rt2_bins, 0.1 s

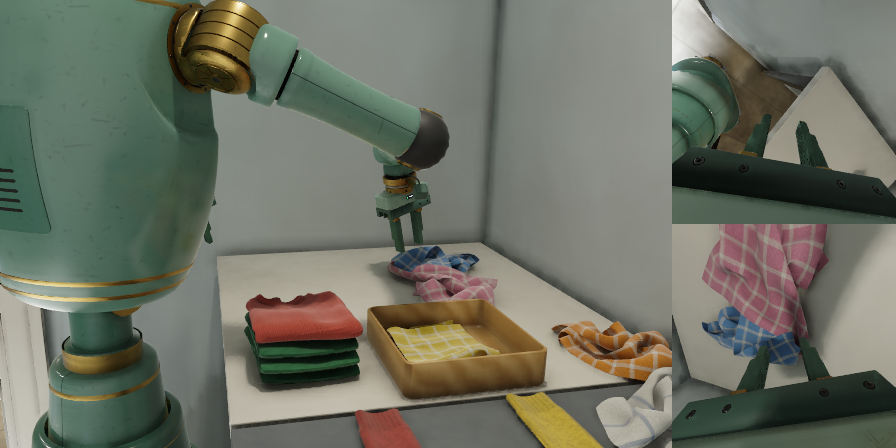R 528 -339 879, 18 -11 -98, -87 45 -21, 42. L 331 67 873, 31 -3 -95, 87 -38 30, 36. Base. Camera -657 -775 1222, 86 45 -24, 46 -89 1

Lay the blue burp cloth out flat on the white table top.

0 122 121 125 133 137 134 157 128 128 128 128 128 128 172 128 128 128
